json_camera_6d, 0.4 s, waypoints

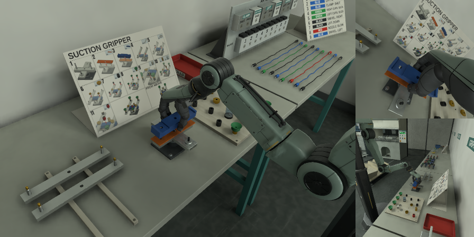R -12 13 922, -6 78 62, -71 -47 52, 33, tips 20 29 149, 30 80 150, 9 81 149, -14 52 67. Base. Camera 669, 6 -78 -62
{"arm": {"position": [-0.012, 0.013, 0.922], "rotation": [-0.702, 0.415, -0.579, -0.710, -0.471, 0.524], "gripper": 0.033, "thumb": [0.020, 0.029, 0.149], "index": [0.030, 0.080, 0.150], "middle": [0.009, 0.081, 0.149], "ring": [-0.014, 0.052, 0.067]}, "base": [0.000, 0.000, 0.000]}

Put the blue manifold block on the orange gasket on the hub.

{"arm": {"position": [-0.012, 0.019, 0.925], "rotation": [-0.701, 0.413, -0.581, -0.711, -0.474, 0.520], "gripper": 0.007, "thumb": [0.022, 0.055, 0.142], "index": [0.030, 0.067, 0.147], "middle": [0.007, 0.071, 0.146], "ring": [-0.014, 0.052, 0.067]}, "base": [0.000, 0.000, -0.001]}
